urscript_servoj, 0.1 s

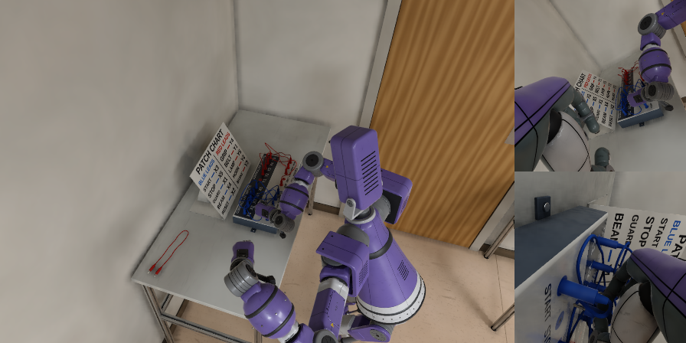R joints 111 9 -121 104 22 -105 56, 534 -74 90, 41 -81 -42, 89 45 0, 0, tips 17 35 107, 18 56 109, 7 45 65, -10 42 57. L joints 103 112 -42 106 145 -85 -41, 288 381 415, 16 -22 -96, -59 76 -27, 10, tips 18 -29 106, 18 -65 107, 6 -43 75, -10 -40 66. Torso joints 442. Base. Camera -127 892 1466, 42 -57 -70, -81 -59 -1
servoj([1.9451, 0.1593, -2.1157, 1.8080, 0.3837, -1.8395, 0.9712]) # right
rq_move(254) # right
set_thumb([0.017, 0.035, 0.107]) # right
set_index([0.018, 0.056, 0.109]) # right
set_middle([0.007, 0.045, 0.065]) # right
set_ring([-0.010, 0.042, 0.057]) # right
servoj([1.7898, 1.9491, -0.7307, 1.8503, 2.5353, -1.4904, -0.7087]) # left
rq_move(228) # left
set_thumb([0.018, -0.029, 0.106]) # left
set_index([0.018, -0.065, 0.107]) # left
set_middle([0.006, -0.043, 0.075]) # left
set_ring([-0.010, -0.040, 0.066]) # left
set_torso([0.442])
set_base([0.000, 0.000, 0.0000])

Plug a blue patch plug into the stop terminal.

servoj([1.9441, 0.1649, -2.1147, 1.8398, 0.3818, -1.8649, 0.9802]) # right
rq_move(255) # right
set_thumb([0.018, 0.041, 0.104]) # right
set_index([0.019, 0.050, 0.106]) # right
set_ring([-0.010, 0.042, 0.058]) # right
set_thumb([0.017, -0.029, 0.106]) # left
set_index([0.017, -0.065, 0.107]) # left
set_middle([0.006, -0.044, 0.074]) # left
set_ring([-0.010, -0.041, 0.065]) # left
set_base([0.000, 0.000, -0.0001])
